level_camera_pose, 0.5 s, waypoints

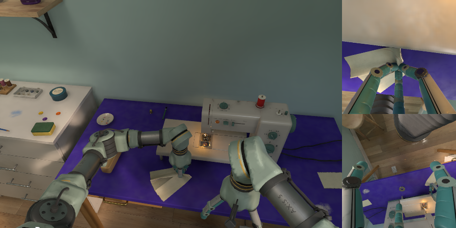R 137 641 297, 0 100 0, -56 0 83, 142, tips 0 -82 147, 71 41 147, -71 41 147. L -4 904 603, 0 100 0, 90 0 44, 2, tips 0 7 148, 8 -5 148, -8 -6 148. Camera 1675, -4 68 73, 100 5 0
R534660324500600500444500583142t500500500i500500500m500500500 L499726401500600500590500544002t500500500i500500500m500500500

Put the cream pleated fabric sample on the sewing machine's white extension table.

L494691398500600500579500561014t500480488i477514483m521514484
